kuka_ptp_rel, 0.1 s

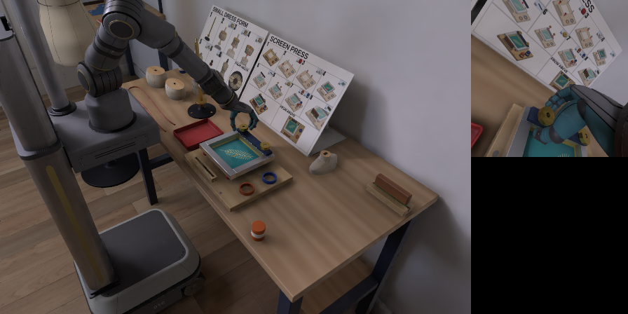R joints 79 35 49 126 65 -12 -94, 432 -198 76, -2 0 -100, 95 -31 -2, 43, tips 12 11 104, 18 67 105, 4 67 105. Torso joints 531. Base. Camera -128 -1003 762, 42 64 -64, 83 -55 0

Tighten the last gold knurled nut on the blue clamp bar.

PTP_REL {A1 -2.29, A2 1.79, A3 -3.76, A4 -4.64, A5 -7.44, A6 9.83, A7 -3.25}
GRIP(42.9)
